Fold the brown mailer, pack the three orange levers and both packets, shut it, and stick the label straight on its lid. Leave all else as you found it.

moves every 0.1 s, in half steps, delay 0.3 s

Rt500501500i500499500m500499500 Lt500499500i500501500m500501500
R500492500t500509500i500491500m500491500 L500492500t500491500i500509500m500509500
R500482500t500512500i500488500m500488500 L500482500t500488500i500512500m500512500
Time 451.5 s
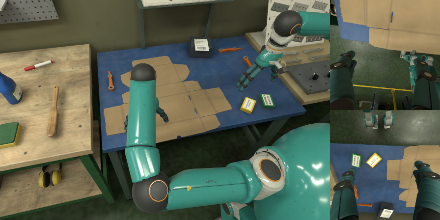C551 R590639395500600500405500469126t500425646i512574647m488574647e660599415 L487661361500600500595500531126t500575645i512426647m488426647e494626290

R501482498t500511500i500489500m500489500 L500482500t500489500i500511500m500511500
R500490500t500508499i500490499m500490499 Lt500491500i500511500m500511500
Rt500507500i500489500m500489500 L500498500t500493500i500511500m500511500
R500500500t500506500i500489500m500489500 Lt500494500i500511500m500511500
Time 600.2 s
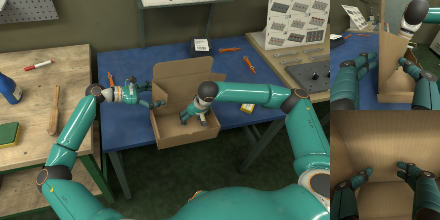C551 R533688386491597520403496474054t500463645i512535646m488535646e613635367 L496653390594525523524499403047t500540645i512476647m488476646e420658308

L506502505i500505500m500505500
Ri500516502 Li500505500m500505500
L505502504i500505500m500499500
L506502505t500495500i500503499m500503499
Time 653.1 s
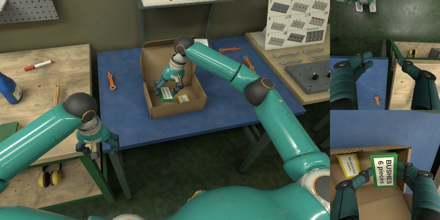C551 R503672405477597493406476475046t500467645i512530646m488530646e577628367 L450658331499600505403500477056t500537645i512464646m488465646e403611273

R500532500
R500520500
hold
hold
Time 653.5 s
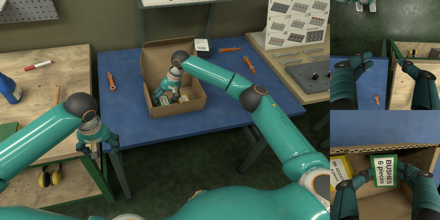C551 R502685406476597494406475475046t500467645i512530646m488530646e578634367 L450658331499600505403500477056t500537645i512464646m488465646e403611273

hold
Rt500514497i500489498m500489498
Rt500499500i500499500m500499500
Rt500498500i500501500m500501500
Rt500498500i500503500m500503500
Rt500498500i500504500m500504500
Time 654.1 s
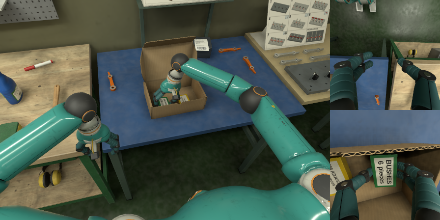C551 R503686407476597494406475475047t500467645i512530646m488530646e578634367 L450658332499600505403500477056t500537645i512464646m488465646e403611273

hold
Ri500503500m500503500
hold
hold
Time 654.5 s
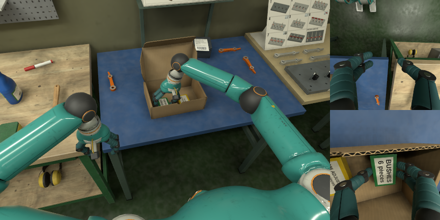C551 R503686407476597494406475475052t500464645i512533646m488533646e578634367 L450658332499600505403500477056t500537645i512464646m488465646e403611273

R500498500i500501500m500501500
hold
R500498500
R501470498
R502422497
R515392494
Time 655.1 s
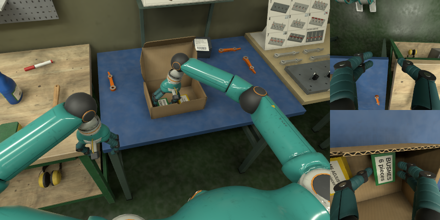C551 R503686407476597494406475475056t500463645i512536646m488536646e578634367 L450658332499600505403500477056t500537645i512464646m488465646e403611273

R540396488
R573424490e574462509
R604460496
R622484503
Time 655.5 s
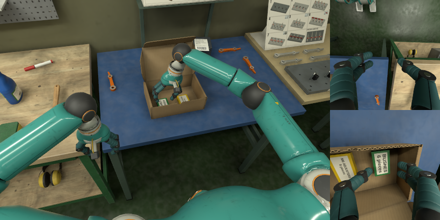C551 R504672406476597494406475475056t500463645i512536646m488536646e579627368 L450658332499600505403500477056t500537645i512464646m488465646e403611273

R626492506500500497500
R623494514501500496500
R623498521502500494500e585494485
R622500518502500491500e583490478
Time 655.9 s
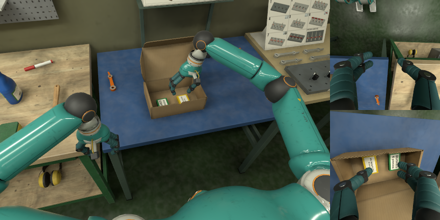C551 R524661405476597494406475475056t500463645i512536646m488536646e599623369 L450658332499600505403500478056t500537645i512464646m488465646e403611273

R621498510503502490500e582490472
R612498483504502488500e583492468
R598496444504502488500e591490457
R584496413504502488500e594486446
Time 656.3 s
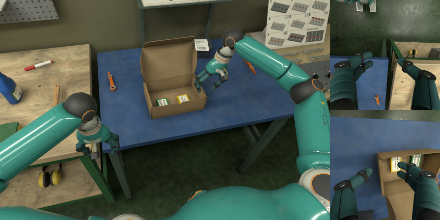C551 R554661409481598496405480475056t500463645i512536646m488536646e623622364 L450658332499600505403500478056t500537645i512464646m488465646e403611273

R574494400506502489500e590480438
R570494395505502491500e585476432
R568496396503502490500e577474426
R569496394503502490500e572466416
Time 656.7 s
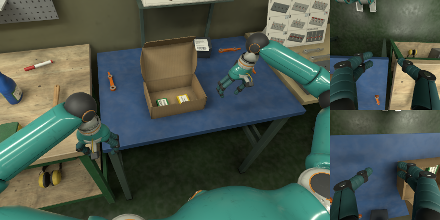C551 R574660396489599501404489476056t500463645i512536646m488536646e644619353 L450658332499600505403500477056t500537645i512464646m488465646e403611273

R566494394502502491500
R552494416500502493500
R526500460
hold
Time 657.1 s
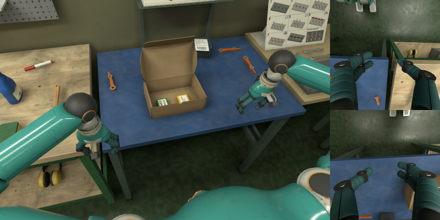C551 R588659377495600505403496477056t500463645i512536646m488536646e656614340 L450658332499600504403500478056t500537645i512464646m488465646e403611273

R498500503
hold
hold
hold
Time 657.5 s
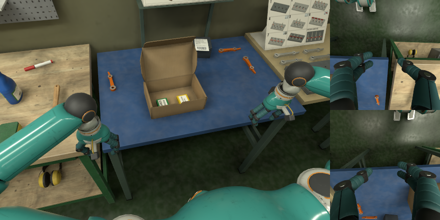C551 R595658366498600506402500478056t500463645i512536646m488536646e662610330 L450658331499600505403500477056t500537645i512464646m488465646e403611273

B503497502
B509493505
B515487508
B521482510
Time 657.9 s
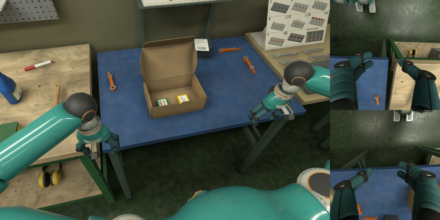C551 R595658366498600505403500478056t500463645i512536646m488536646e662610331 L450658331499600505403500477056t500537645i512464646m488465646e404611273

B527477513
B532473516
B536470518
B539467520
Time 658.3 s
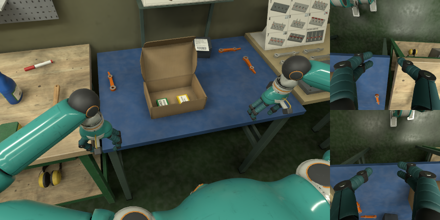C551 R596658373498600505403500476056t500463645i512536646m488536646e664610339 L452658336499600505403500475056t500537645i512464646m488465646e407611277

B541466521
B543465522
B544464522
B542464521
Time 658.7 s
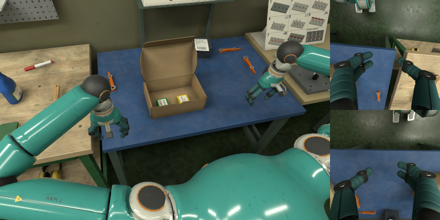C551 R599658397498600505405500470056t500463645i512536646m488536646e669610370 L457658351498600505405500470056t500537645i512464646m488465646e417611290

B541466520
B539468520
B536470519
B531473516
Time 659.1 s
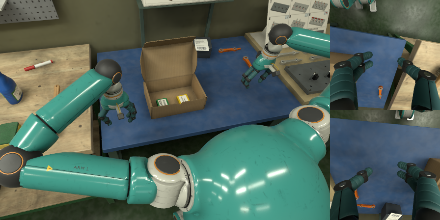C551 R600658419498600505406500465056t500463645i512536646m488536646e672610393 L461658365498600504407500464056t500537645i512464646m488465646e423611300

B526478513
B521482511
B515487508
B509492505
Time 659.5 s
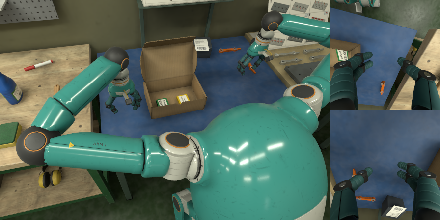C551 R600659440497600504409499459056t500463645i512536646m488536646e673610418 L464658379498600504409500459056t500537645i512464646m488465646e430611312

hold
hold
R522506540498508499500 B500500500
R547516587498516499500
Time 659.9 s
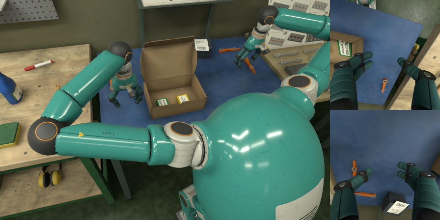C551 R599659450497600504410499457056t500463645i512536646m488536646e673610429 L466658385498600504410500457056t500537645i512464646m488465646e433611317

R561522608496518499500
R561522605496518499500
R558522602498520499500
R557530599500520497500
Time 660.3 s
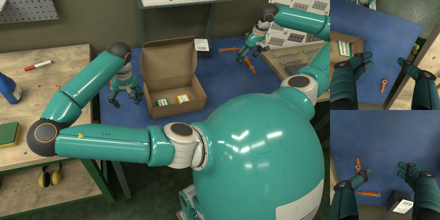C551 R604660458498600504407500462056t500463645i512536646m488536646e674611428 L465658384498600504410500457056t500537645i512464646m488465646e433611317

R556550591500518497500
R551562577500518497500
R531544544
hold
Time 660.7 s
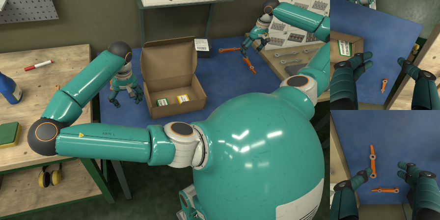C551 R617665480499600501403499476056t500463645i512536646m488536646e673614431 L465658384498600504410500457056t500537645i512464646m488465646e433611317

hold
R500500500
R502506501500502500500t500504500i500496500m500496500
R506528502t500512500i500489500m500489500
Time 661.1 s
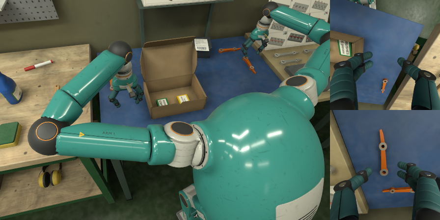C551 R624674491500600500401500483056t500463645i512536646m488536646e672617433 L465658384498600504410500457056t500537645i512464646m488465646e433611317

R508550503500502500500t500507500i500495500m500495500
R504558501500502500500t500502500
R500554500t500502500i500498500m500498500e499506502
R500542500t500511497i500491498m500491498
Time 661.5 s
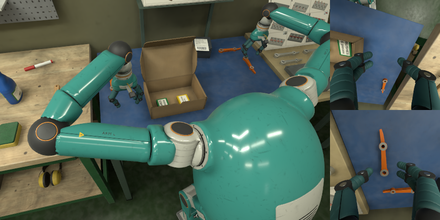C551 R625678491500600500401500484045t500469645i512531647m488531647e672619433 L465658384498600504410500457056t500537645i512464646m488465646e433611317

R500528500t500503500i500497500m500497500
R500516500t500505499i500496499m500496499
Rt500512497i500490498m500490498
Rt500502500i500498500m500498500
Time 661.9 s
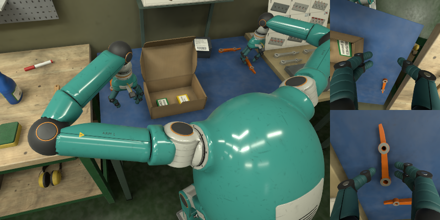C551 R625687491500600500401500485038t500472645i512528646m488528646e672620433 L466658384498600504410500457056t500537645i512464646m488465646e433611317

Rt500508498i500493499m500493499
Rt500492503i500505502m500505502
R500504500
R500506500
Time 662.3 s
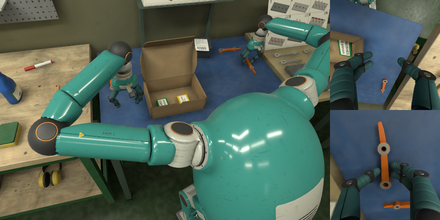C551 R625689491500600500401500485021t500482643i512520645m488520645e672621434 L465658384498600504410500457056t500537645i512464646m488465646e433611317

R500506500
Rt500497501i500504501m500503501
Rt500496501m500504501
Ri500505501
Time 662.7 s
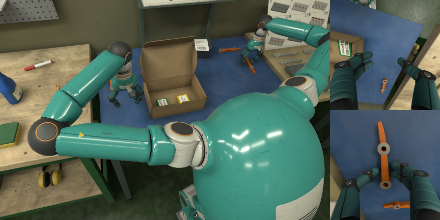C551 R625689491500600500401500485028t500477645i512522646m488522646e672621434 L465658384498600504410500457056t500537645i512464646m488465646e433611317

Rt500503501i500498501m500498501
R500502500t500504500i500496500m500496500
R501498498t500505500
Rt500506500i500495500m500495500
R500498500t500505500i500495500m500495500
Rt500505500m500495500
Rt500506500i500495500m500495500
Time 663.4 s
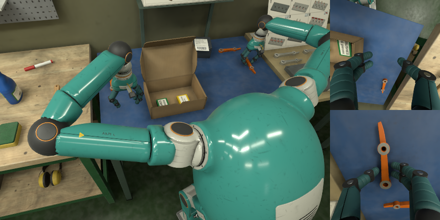C551 R625689491500600500401500485024t500479646i512520646m488520647e672620433 L465658384498600504410500457056t500537645i512464646m488465646e433611317

Rt500505500i500495500m500495500
Rt500500499i500495500m500499500
Rt500506498i500497499m500496499
R500496500t500516492i500490495m500488495
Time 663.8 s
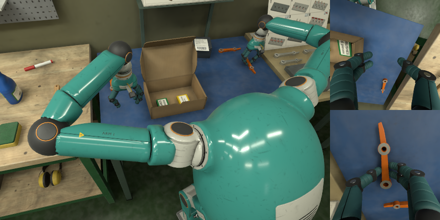C551 R625689491500600500401500485014t500484646i512516646m488516647e672620433 L465658384498600504410500457056t500537645i512464646m488465646e433611317

R500472500t500526487i500484492m500482492
R500444500t500527485i500481491m500479490
R500430500t500525486
R500434500
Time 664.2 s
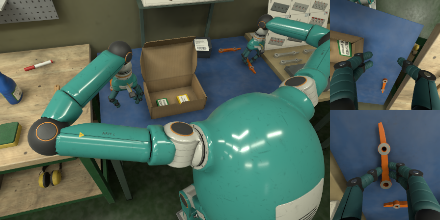C551 R625688491500600500401500485011t500486645i512514646m488515647e672620433 L465658384498600504410500457056t500537645i512464646m488465646e433611317

R500458500t500524487
hold
R500498500
hold
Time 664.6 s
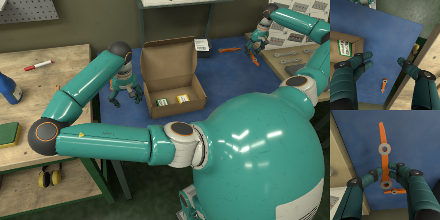C551 R625674491500600500401500485010t500487645i512514646m488515647e672617433 L465658384498600504410500457056t500537645i512464646m488465646e433611317

R495494496500496500500
R478470473499482502500
R457446447497468500500
R443450426497460500500
R435470417496458502500
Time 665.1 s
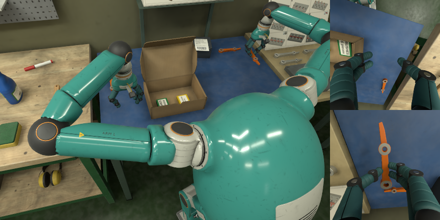C551 R625674491500600500401500484010t500487645i512514646m488515647e672617433 L466658384498600504410500457056t500537645i512464646m488465646e433611317

R433486413496458502500
R431492412496458502500
R431496412496458502500e485496513
R431496412495458504500
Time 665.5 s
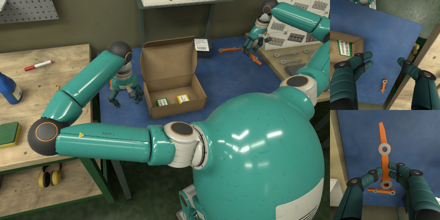C551 R614665476500600499409499458010t500487645i512514646m488515647e672614431 L465658384498600504410500457056t500537645i512464646m488465646e433611317

R429494412495458504500
R430496414496460502500
R430496414496460502500
R431494412496460502500
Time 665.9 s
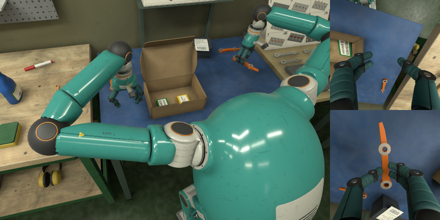C551 R599663457499600496427497432010t500487645i512514646m488515647e669614434 L465658384498600504410500457056t500537645i512464646m488465646e433611317

R431494412496458502500
R430496414496458502500e410504545
R429496415496460502500
R429494415496460502500
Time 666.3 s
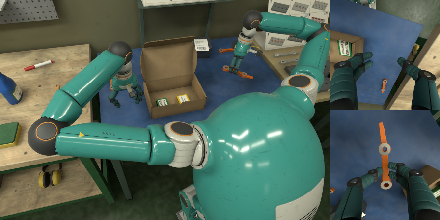C551 R584662438499600494450494413010t500487645i512514646m488515647e658617443 L466658384498600504410500457056t500537645i512464646m488465646e433611317

R420494423496458502500
R412496435496458502500t500523488i500480491m500478490
R401498449496458502500
R395500462496458502500e374506497
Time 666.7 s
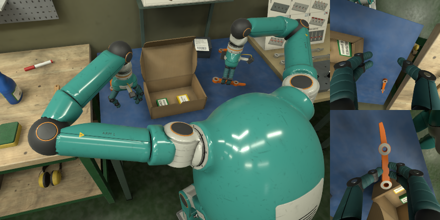C551 R567661417501600491483492402010t500487645i512514646m488515647e629618454 L466658384498600504410500457056t500537645i512464646m488465646e433611317

R391502477496464502500e389504487
R390504486498470503500e395506480
R390508499498482503500e410506476
R394518510499492502500
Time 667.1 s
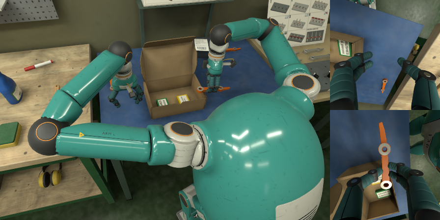C551 R545661407504599489514489402010t500487645i512514646m488514647e601619453 L465658384498600504410500457056t500537645i512464646m488465646e433611317

R414544520
R442572523500500503500
R470578520
R490572513
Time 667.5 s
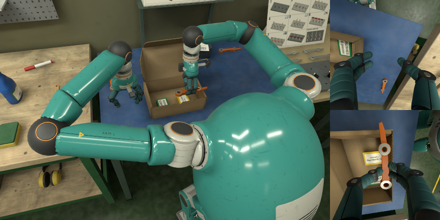C551 R525663407504599488525487404010t500487645i512514646m488514647e586620449 L465658384498600504410500457056t500537645i512464646m488465646e433611317

R500554507
R502536504
R500518503
R500506500
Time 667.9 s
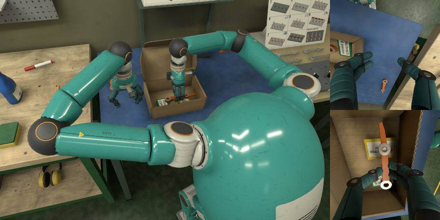C551 R517678410504599488526488404010t500487645i512514646m488514647e582630447 L465658384498600504410500457056t500537645i512464646m488465646e433611317

R500500500
hold
Rt500518492i500485494m500483493 L498500503500494500500i500499500m500499500
Rt500506498i500495498m500494498 L490504520500470500500
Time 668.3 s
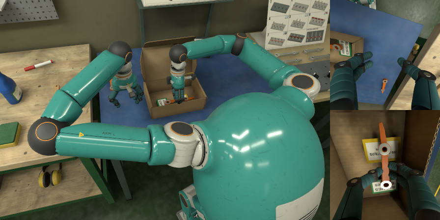C551 R517683410503599488526488404010t500487645i512514646m488514647e583633448 L465658384498600504410500457056t500537645i512464646m488465646e433611317

Rt500499500i500501500m500501500 L481506541501442498500
Rt500498500i500502500m500502500 L475508552501428498500
R500498500t500497499i500503500m500503500 L475506552501426498500
Rt500497500i500504500m500504500 L475506549501426498500
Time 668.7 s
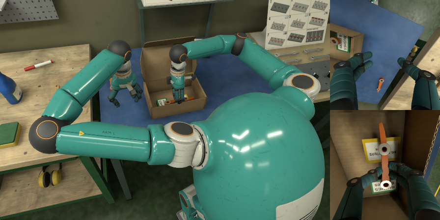C551 R517683410503599488526488404012t500486646i512514646m488515647e583633448 L463658389497600504421500438056t500537645i512464646m488464646e432613321

R501488498t500487500i500512500m500511500 L475508549501426498500
R501448496t500480500i500519500m500519500 L475508549501426498500
R507408490t500482500i500517500e498442499 L474508550501426498500
R533404483 L475506552503426500500e506504542
